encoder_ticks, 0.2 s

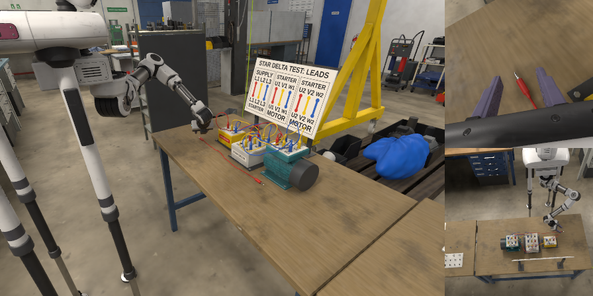R joints -49 106 122 124 -58 -95 31, 677 133 60, 27 69 -67, 93 -36 1, 50. Torso joints 677. Base. Camera 96 -963 610, 49 74 -47, 83 -55 -1
1487,3255,3432,3462,1389,971,2403,50,677,0,0,2048

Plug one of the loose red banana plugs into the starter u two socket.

1489,3252,3434,3461,1391,971,2400,50,677,0,0,2048
